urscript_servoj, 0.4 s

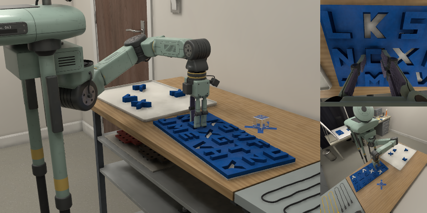R joints -29 105 76 117 70 95 -85, 572 -223 39, 0 0 -100, -10 -99 0, 38. Torso joints 541. Base. Camera -225 -1324 517, 49 82 -30, 86 -52 -2
servoj([-0.5025, 1.8402, 1.3326, 2.0405, 1.2183, 1.6500, -1.4837])
rq_move(175)
set_torso([0.541])
set_base([0.000, 0.000, 0.0000])

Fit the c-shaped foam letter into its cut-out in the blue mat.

servoj([-0.4982, 1.8426, 1.3391, 2.0412, 1.2216, 1.6511, -1.4857])
rq_move(136)
